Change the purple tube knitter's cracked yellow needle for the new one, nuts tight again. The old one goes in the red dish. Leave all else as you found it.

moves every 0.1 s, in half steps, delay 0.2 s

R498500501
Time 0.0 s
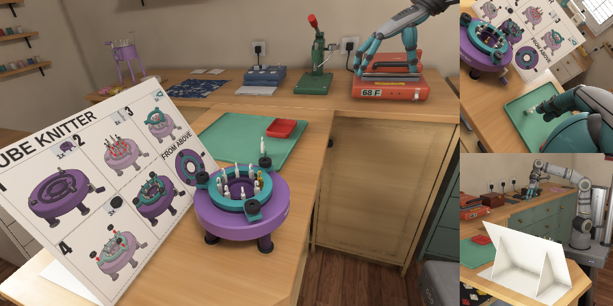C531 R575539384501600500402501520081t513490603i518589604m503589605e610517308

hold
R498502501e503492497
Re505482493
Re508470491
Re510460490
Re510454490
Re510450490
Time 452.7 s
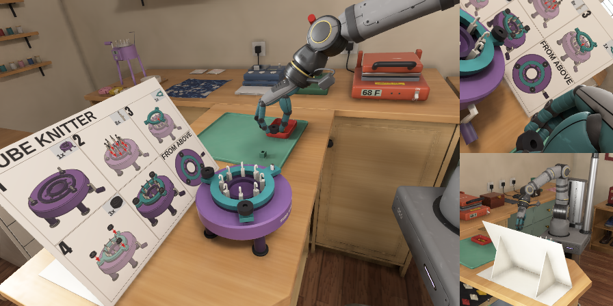C531 R518568386500600501401500513018t513524604i518555605m503556605e607499345

R481508402
R484518417498498501500
R488520438
R493518457
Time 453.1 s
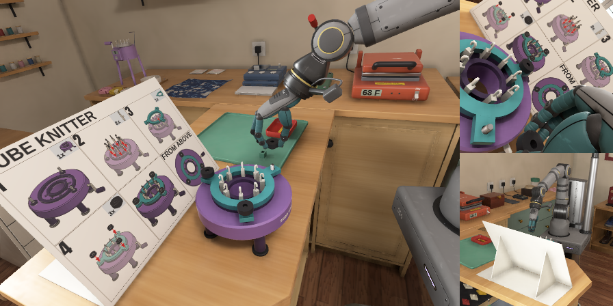C531 R515567369501600501401501511018t513524604i518554605m503556605e612499344

R495512475
hold
hold
R499500498
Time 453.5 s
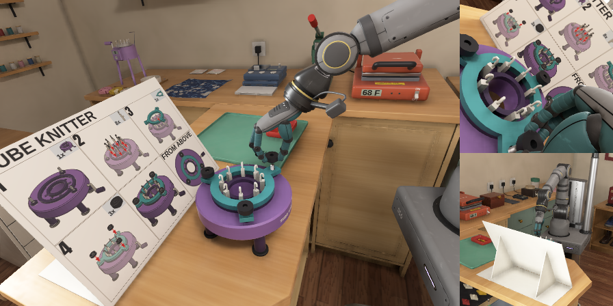C531 R514570362500600500401500511018t513524604i518554605m503556605e612499343

hold
hold
Rt501520493
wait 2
R498500504
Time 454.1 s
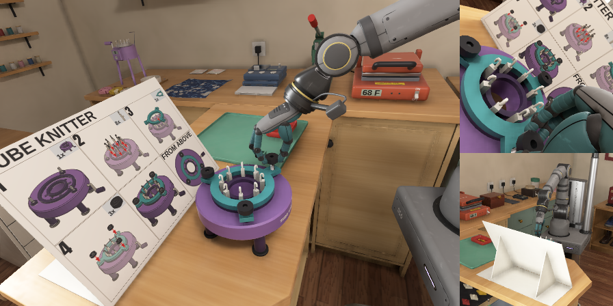C531 R514570361500600500401500510018t513524604i518554605m503556605e612499343

hold
hold
hold
R500500500498500501500
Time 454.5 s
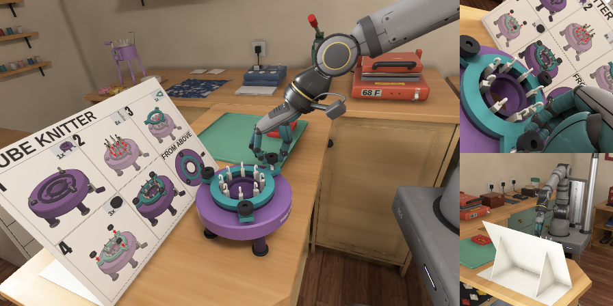C531 R514570361500600500401500510018t512524604i518554605m503556605e612499343

R502502499495500504500
R502504499
R501506502
R501508502
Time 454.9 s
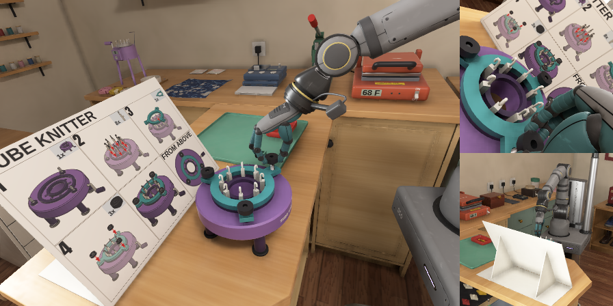C531 R514571361499600499401499510018t512524604i518554605m503556605e612499343

R501508502
hold
R498502501
hold
